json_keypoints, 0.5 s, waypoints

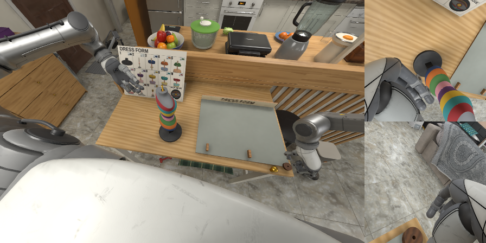R 399 -442 55, 0 0 -100, -76 -65 0, 30, tips 14 19 122, 17 83 124, 7 47 80, -11 43 71. L 432 314 300, -35 -93 -10, -7 -8 99, 27, tips 14 -24 135, 25 -68 137, 7 -66 137, -11 -43 72. Base. Camera 120 22 655, 49 16 -86, 31 -95 0
{"right": {"points": [398.9, -442.2, 174.6, 418.1, -425.8, 54.6, 379.8, -458.4, 54.5], "thumb": [14.4, 18.6, 122.2], "index": [16.7, 82.7, 123.7], "middle": [7.2, 47.4, 80.0], "ring": [-10.7, 43.2, 70.9]}, "left": {"points": [473.1, 425.6, 312.1, 429.9, 311.8, 323.2, 433.3, 315.6, 276.6], "thumb": [14.1, -23.8, 134.7], "index": [24.9, -67.6, 136.6], "middle": [6.5, -66.1, 136.7], "ring": [-10.7, -43.4, 71.6]}, "base": [0.0, 0.0, 0.000]}

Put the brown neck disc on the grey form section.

{"right": {"points": [398.5, -440.3, 130.3, 417.4, -424.2, 10.2, 379.3, -457.3, 10.4], "thumb": [14.4, 18.8, 122.6], "index": [16.6, 82.7, 123.3], "middle": [7.2, 47.4, 80.1], "ring": [-10.6, 43.3, 71.1]}, "left": {"points": [473.0, 425.6, 312.1, 429.8, 311.7, 323.3, 433.2, 315.6, 276.6], "thumb": [13.8, -24.0, 134.7], "index": [24.9, -67.1, 136.6], "middle": [6.5, -65.9, 136.6], "ring": [-11.2, -43.4, 71.5]}, "base": [0.1, -0.1, 0.000]}
